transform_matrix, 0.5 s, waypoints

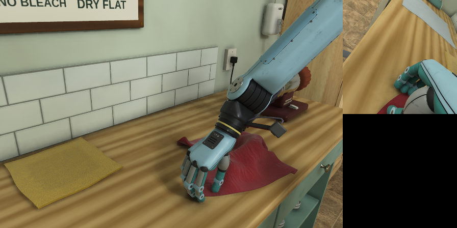R 623 -286 896, 1 1 -100, 80 60 1, 32, tips 15 23 125, 21 70 125, 4 70 125, -13 70 121, -28 73 109. Camera 710 195 1285, 0 -92 -39, -100 -2 3
matrix: -0.602 0.799 0.010 0.623 0.799 0.601 0.009 -0.286 0.002 0.013 -1.000 0.896; gripper: 0.032; thumb: 0.015 0.023 0.125; index: 0.021 0.070 0.125; middle: 0.004 0.070 0.125; ring: -0.013 0.070 0.121; little: -0.028 0.073 0.109

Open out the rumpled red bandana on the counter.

matrix: -0.603 0.798 0.014 0.708 0.798 0.603 0.011 -0.219 0.000 0.017 -1.000 0.895; gripper: 0.030; thumb: 0.015 0.025 0.124; index: 0.021 0.070 0.126; ring: -0.013 0.070 0.122
